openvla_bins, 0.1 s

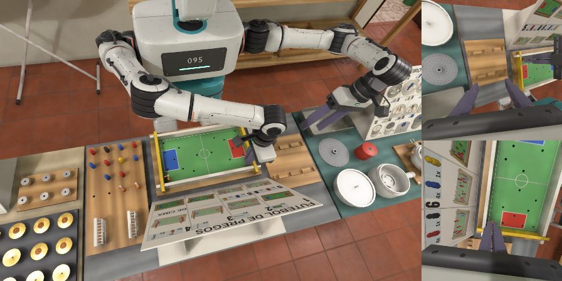R 133 67 764, -8 46 89, -22 -87 43, 3. L 349 -50 744, -40 49 77, -88 1 -47, 76. Base. Camera 747, 8 -46 -89

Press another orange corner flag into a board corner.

128 128 129 128 128 128 1 128 128 128 128 128 128 152 128 128 128
